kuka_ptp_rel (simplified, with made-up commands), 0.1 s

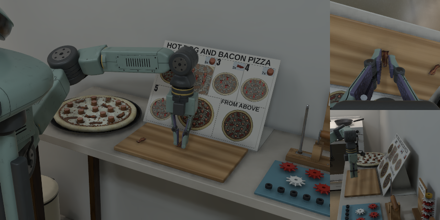R joints -16 112 80 97 67 96 -96, 622 -295 70, 1 0 -100, -19 98 -1, 14. Torso joints 563. Camera -501 -775 711, 82 39 -41, 44 -90 3

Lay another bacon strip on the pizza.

PTP_REL {A1 -3.29, A2 -1.16, A3 -1.45, A4 1.46, A5 0.10, A6 0.93, A7 5.59}
GRIP(9.6)
